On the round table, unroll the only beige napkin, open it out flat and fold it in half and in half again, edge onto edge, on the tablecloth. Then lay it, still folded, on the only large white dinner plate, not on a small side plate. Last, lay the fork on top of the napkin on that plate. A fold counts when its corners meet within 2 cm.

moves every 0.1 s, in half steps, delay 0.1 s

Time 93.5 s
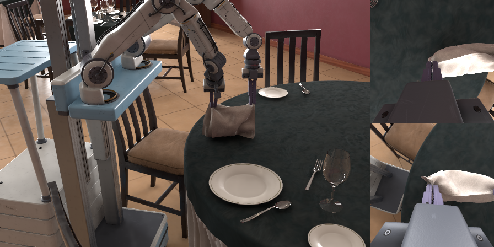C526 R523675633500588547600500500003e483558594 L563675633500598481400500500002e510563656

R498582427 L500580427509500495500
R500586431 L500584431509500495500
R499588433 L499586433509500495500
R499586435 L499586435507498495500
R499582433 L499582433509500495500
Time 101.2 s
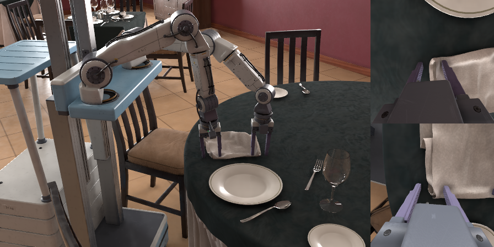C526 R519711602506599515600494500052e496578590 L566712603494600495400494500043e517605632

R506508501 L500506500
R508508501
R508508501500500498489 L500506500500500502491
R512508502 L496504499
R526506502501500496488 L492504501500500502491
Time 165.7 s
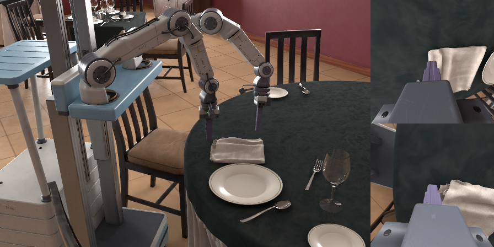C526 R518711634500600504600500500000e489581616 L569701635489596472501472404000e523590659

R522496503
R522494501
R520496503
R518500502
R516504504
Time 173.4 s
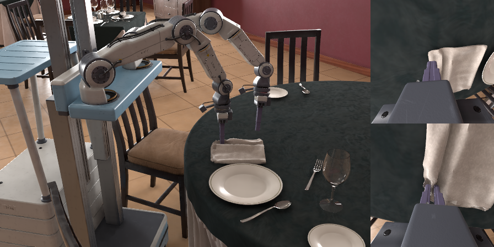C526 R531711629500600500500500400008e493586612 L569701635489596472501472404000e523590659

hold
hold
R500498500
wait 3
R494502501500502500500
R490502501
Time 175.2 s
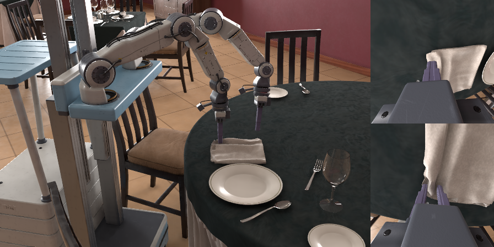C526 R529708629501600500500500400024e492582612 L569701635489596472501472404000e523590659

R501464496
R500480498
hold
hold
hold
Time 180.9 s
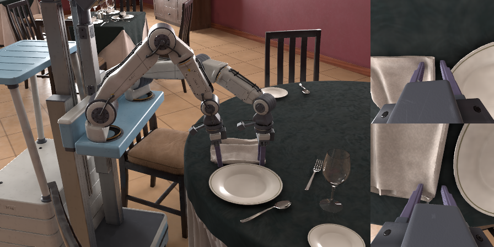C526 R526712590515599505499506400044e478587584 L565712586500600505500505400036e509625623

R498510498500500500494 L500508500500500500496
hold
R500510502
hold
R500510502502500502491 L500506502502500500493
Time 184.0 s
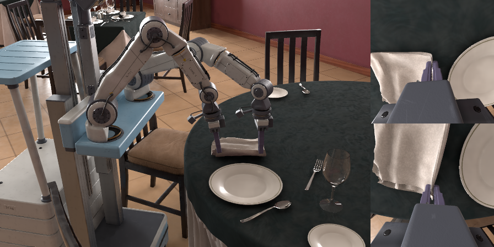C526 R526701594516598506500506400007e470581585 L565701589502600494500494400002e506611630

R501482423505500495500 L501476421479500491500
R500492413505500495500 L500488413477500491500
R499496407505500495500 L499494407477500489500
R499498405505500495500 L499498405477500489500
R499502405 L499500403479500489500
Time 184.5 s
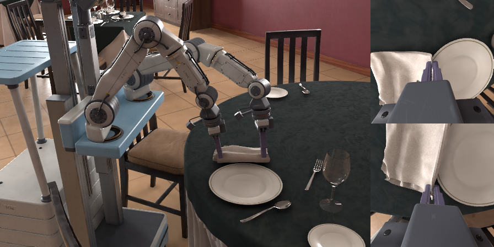C526 R526698576520597510501510401007e468579575 L565698571509597478498478402002e504611626

R499504405503500496500 L499504405481500489500
R499508405503500496500 L499506405481500489500
R497510405503500496500 L499508405481500489500
R499514409501500496500 L499510407481500489500
R500514415501500496500 L500512415483500490500
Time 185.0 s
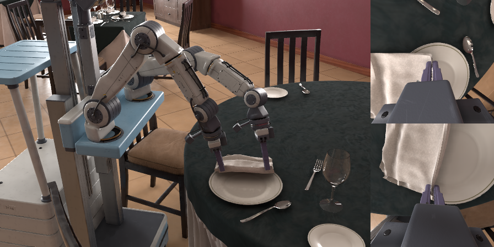C526 R526700555523597513501513401007e468581563 L565699550516592465496466406002e502619619

R499514423 L499512423487498490500
R498514429498500498500 L500514429489498492500
R497514433498500498500 L500514431489500492500
R499516433 L499516433489500492500
R499518437500500498500 L499518437489500490500
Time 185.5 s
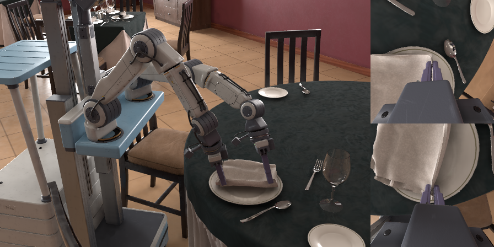C526 R526703539525596512502512401007e469585554 L565702534522588458494458409002e501630612

R500514456 L498514455
hold
hold
L502500500498500500500
hold
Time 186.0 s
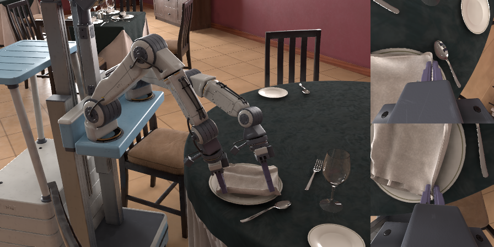C526 R526705534525596513502513401007e470587550 L565704529525586455493455411002e500636610

hold
hold
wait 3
L502500498
hold
hold
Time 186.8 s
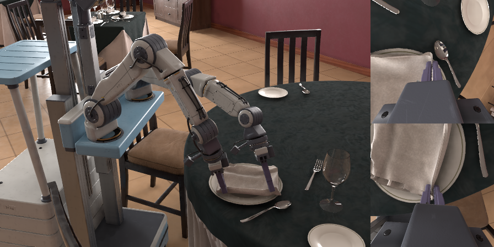C526 R526705534525596513502513401007e470587550 L565704529524586455493455411002e500636610

hold
hold
L500500500
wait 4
R498500500
R496502499498502500500 L498502500
R492502497498502500518 L496504499500498500518
R495502495 L494502497
R497500492 L497498494
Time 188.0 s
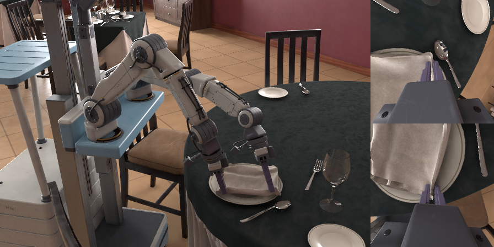C526 R525705534526596512501512401025e470587550 L565705529525586455494455411020e500635610

R499498492 L499494492
R499492492 L499490494
R497472495 L498476502
R496452499 L498460512502502502500
R497444508 L499442536505502505500
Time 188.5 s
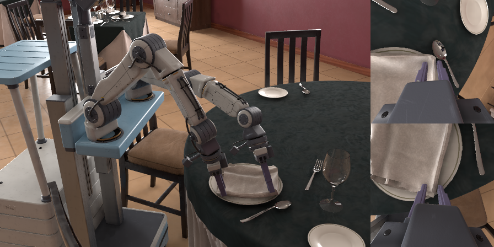C526 R525703532526596512501512401025e468585551 L564702528525586455494455411020e499634610

R502448516 L501436565509502509500
R510460530500500502500 L503436593512500512500
R516472543500500502525 L506446614514500512500
R521484551499500504500 L508462628516500512500
R520490557 L509478635518502515500
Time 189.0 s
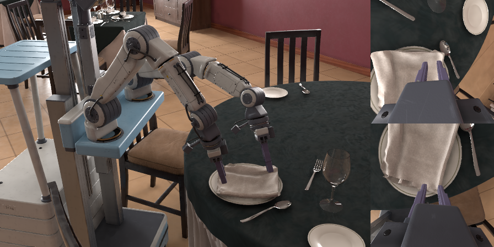C526 R526694537525596511501511401050e465581557 L565689545519590461496461408020e500614619

R521496564499500504500 L509490639522502515500
R523498568499500504500 L509500641526502518500
R524500572497500504500 L509504641528500516500
R525500570497500504500 L510508633526500516500
R517500551 L505506594519500511500
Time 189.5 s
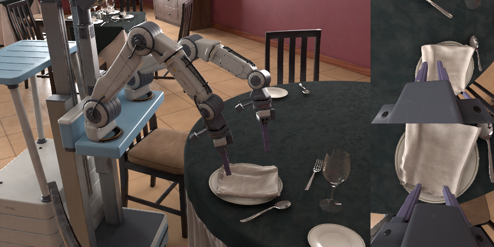C526 R532693553522597510500510401050e468580564 L567688577506597479499479402020e504606630

hold
R501500508 L500502512504500503500
hold
hold
R543492494499492494494 L496490540506504499500
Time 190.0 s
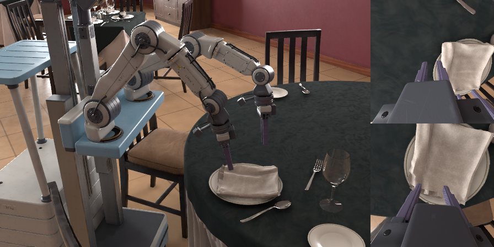C526 R533693557521597510500510400050e468580566 L567689583504598483500483402020e505606632

R587486486496486485500 L493480580512508498500
R622486483493482479500 L492470614516510498500
R628488484491480477500 L489470620516510498500
R629494488491478477500 L487472621518510499500
R629496490491478475500 L485474623519512497500
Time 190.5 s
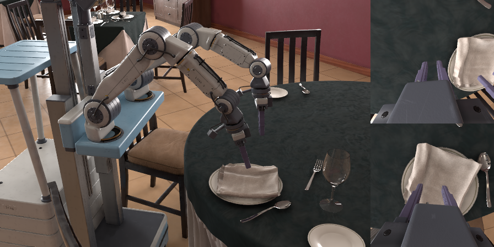C526 R553691554531595509512505401044e477588564 L566684602504600491494491401020e501595641

R622502491495478475500 L484476617514512500500
R614506494501480478500 L482476611510512501500
R605514497505482480500 L483478605505510505500
R603522498507482481500 L482480602503512505500
R601530500507482481500 L482480600501512504500
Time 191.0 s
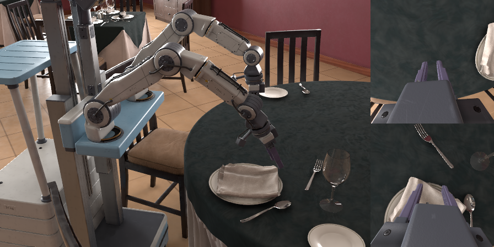C526 R578692553544589514528501404044e488603561 L562679626504600499485499401020e496586652

R599538502507482479500 L480482598501512504500
R596544505507482479500 L478482596503510505500
R588548508505482480500 L478486588503510505500
R562536507504486486500 L483490562501508504500
hold
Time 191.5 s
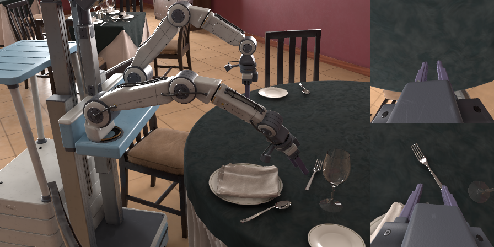C526 R599702554553581525542501409044e498628557 L557675648501600500476500403020e491580661

hold
L500500500502500500500
hold
hold
R515512506500508498503
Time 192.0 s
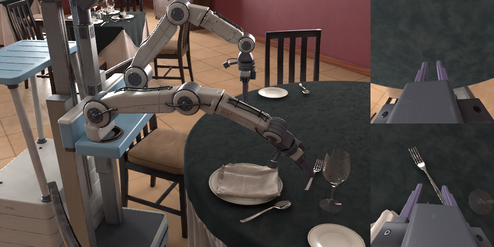C526 R600702554554580526543501410044e499630557 L557675649500600500475500403020e492580661

R529526510501514496500
R534538515501520496500
R531538510499520496500
R521530507499516496500
R513526506500512498495
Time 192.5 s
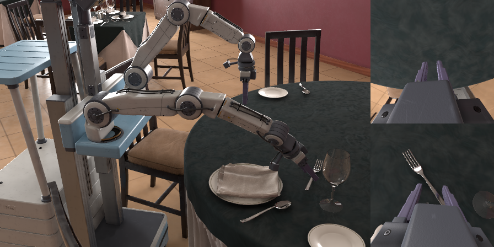C526 R606708556558579520532500405047e501637561 L557675649500600500476500403020e492580661

R502516512500504500500
R493508519500498500493
R485500522500492500500
R479498517500488500493
R475500517500482500500
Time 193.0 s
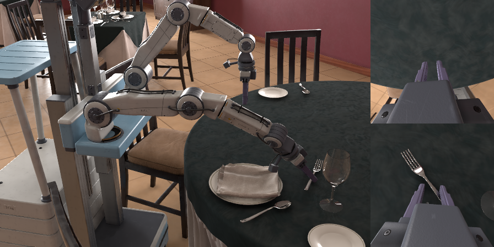C526 R605711559559578520532500405028e501634562 L557675649500600500476500403020e492580661

R475500519500480500494
R475500521500478500500
R477500523500480500497
R481500522500484500500
R483500520500488500500
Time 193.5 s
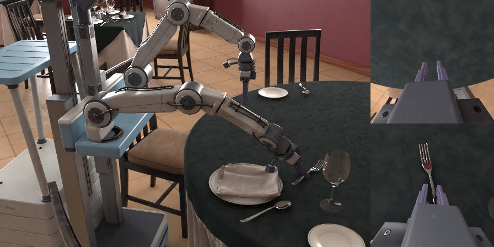C526 R600711563555578528545499411019e500630561 L557675649500600500476500403020e492580661

R490498515500492500500
hold
R497500504
hold
hold
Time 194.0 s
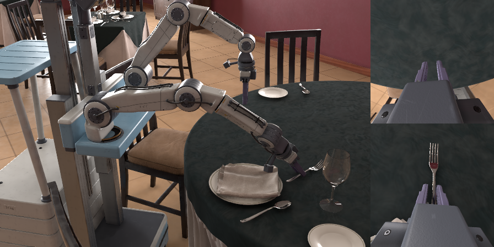C526 R598711566554578530549499413019e500628562 L557675649500600500476500403020e492580661

hold
R510500501
R518502502500498502490
R518502502
hold
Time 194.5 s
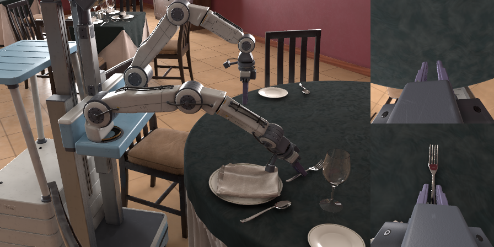C526 R601711566553579531550500413009e500632562 L557675649500600500476500403020e492580661

R502500500500500500497
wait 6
R500498500
hold
hold
R500490500
R500474500
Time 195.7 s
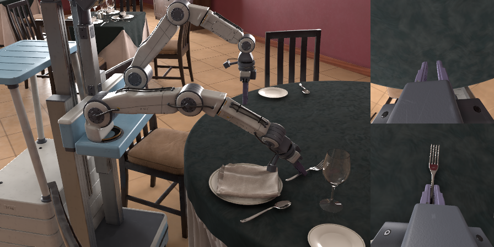C526 R601711566553579531550500413008e501633562 L557675649500600500476500403020e492580661

R496448497
R491422493
R487422492
R491448495
hold
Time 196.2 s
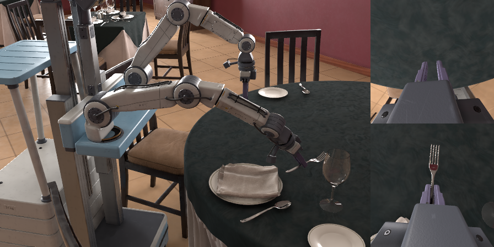C526 R599697565553579530550500413008e498622562 L557675649500600500476500403020e492580661

hold
hold
R468486481502502500500
R436474467
R408470453500504498500
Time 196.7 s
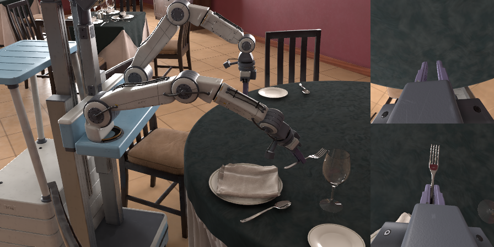C526 R595695562553579531549500413008e495616560 L557675649500600500476500403020e492580661

R397480457500506500500
R392494461500506500500
R388500466500508500500
R385510470500508500500
R385514472500508502500
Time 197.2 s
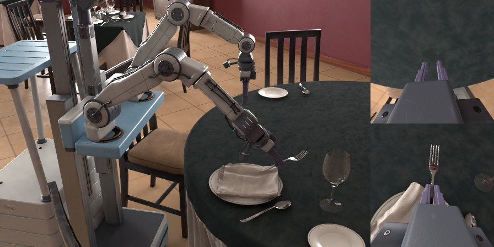C526 R572693554556578528545500411008e483597557 L557675649500600500476500403020e492580661

R387520474500508502500
R390524477500508502500
R404532478
R422538481500504502500
R445542486
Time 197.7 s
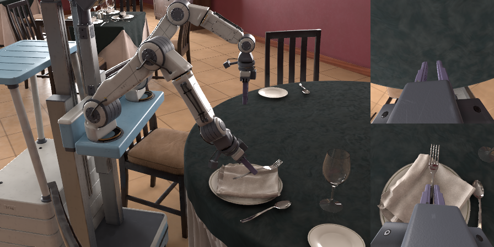C526 R550699549557578525540500408008e474590553 L557675649500600500476500403020e492580661

R465540491500502500500
R480534495500502500500
R492528497
R498516500
hold
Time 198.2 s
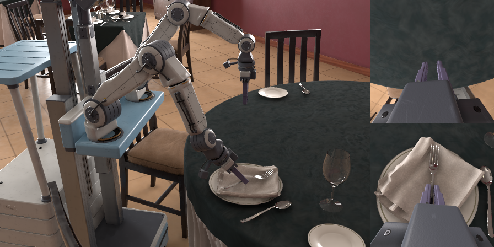C526 R545706547557579524539500408008e476593550 L557675649500600500476500403020e492580661

hold
hold
R500502500
R500504500500500500517
hold
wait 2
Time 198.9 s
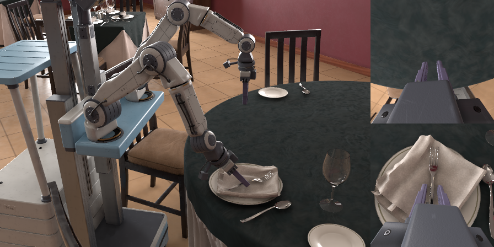C526 R545707547557579524539500408025e476593550 L557675649500600500476500403020e492580661

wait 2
R500494500
R497476495497500504500
R491458493497502506536
R488444496497504510500
R490442503496508514500
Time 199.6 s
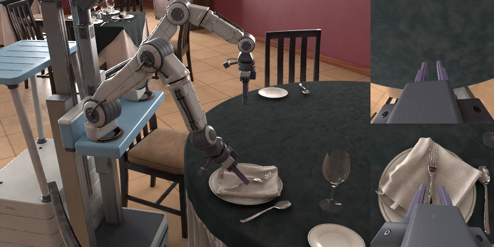C526 R544700547554581522537500407061e473589552 L557675649500600500476500403020e492580661

R494442515495514520500
R496446528497520524500
R500450540496522526500
R505454551496524526500
R508456562496526528520
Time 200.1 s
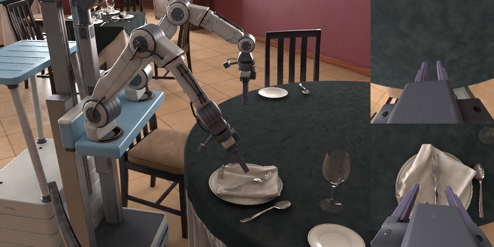C526 R543690553543589514525502403061e467581563 L557675649500600500476500403020e492580661

R506460570496528530500
R506464574496530530500
R504468573496532530500
R504472573498534528500
R504478575498534526500
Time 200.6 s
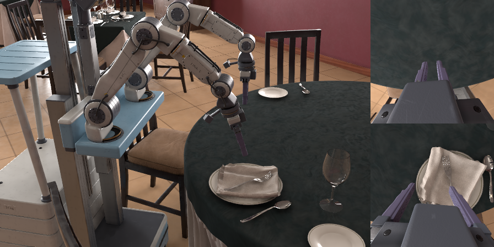C526 R545682569525597503503503400080e468579574 L557675649500600500476500403020e492580661

R503482579500534526500
R502486585500534526500
R501490577501530524500
R499494550500520514500
hold
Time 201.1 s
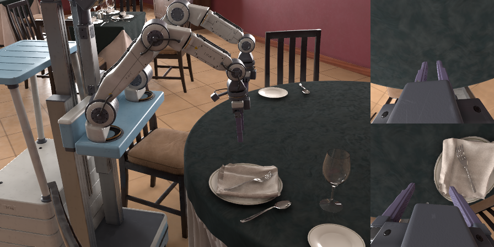C526 R545679585508600499480501402080e474583582 L557675649500600500476500403020e492580661

hold
hold
hold
hold
hold
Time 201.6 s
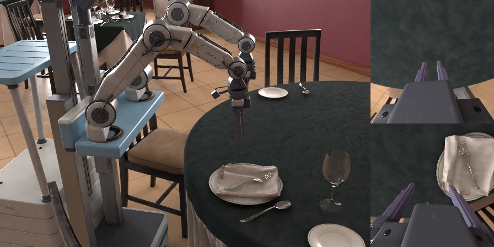C526 R545679585507600499479501402080e474583583 L557675649500600500476500403020e492580661

hold
hold
hold
hold
hold
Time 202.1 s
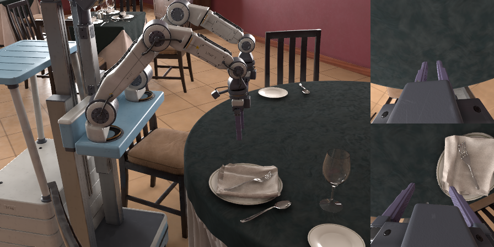C526 R545679585507600499479501402080e474583583 L557675649500600500476500403020e492580661

done
